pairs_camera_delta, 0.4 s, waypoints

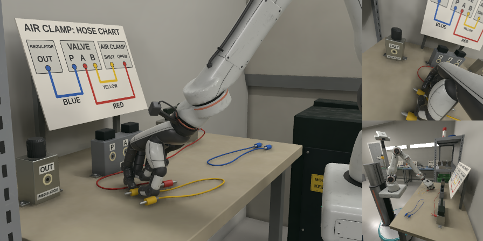R -103 172 896, -23 97 1, -62 -15 77, 9, tips 24 44 155, 25 88 157, 9 61 105, -14 57 94, -31 56 85. Base. Camera 338, 0 -98 -19

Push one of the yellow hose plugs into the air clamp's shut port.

position x=+0 y=+5 z=+0 rotation rx=+0.0 ry=+0.1 rz=+0.1 grip=-8 thumb thumb_x=+0 thumb_y=+5 thumb_z=+0 index index_x=+0 index_y=-7 index_z=+0 middle middle_x=+0 middle_y=+0 middle_z=+1 ring ring_x=+0 ring_y=+0 ring_z=+0 little little_x=+0 little_y=+0 little_z=+0 | base forward=+0 left=+0 turn_left=+0.0
